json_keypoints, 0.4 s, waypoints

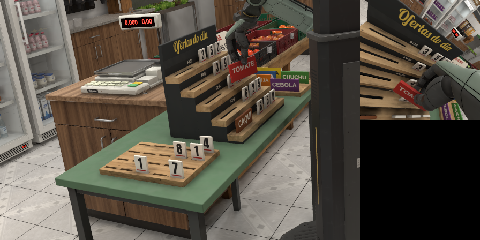R 189 285 1020, -4 -10 -99, 87 48 -8, 3, tips 19 46 148, 31 67 150, 8 68 149, -13 52 68. Base. Camera -1482 641 1391, 95 -6 -32, -10 -99 -13
{"arm": {"points": [193.6, 297.8, 1138.8, 178.9, 279.8, 1020.5, 198.9, 290.7, 1018.6], "thumb": [19.2, 45.8, 148.2], "index": [30.7, 67.5, 149.7], "middle": [8.2, 68.1, 149.3], "ring": [-13.5, 52.2, 67.7]}, "base": [0.0, 0.0, 0.000]}

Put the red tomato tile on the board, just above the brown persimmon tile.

{"arm": {"points": [110.1, 350.5, 1090.5, 101.8, 339.2, 970.9, 115.9, 353.4, 970.3], "thumb": [21.0, 60.0, 143.3], "index": [29.6, 59.7, 147.1], "middle": [7.7, 60.9, 146.1], "ring": [-13.4, 52.3, 67.7]}, "base": [0.1, 0.0, 0.000]}
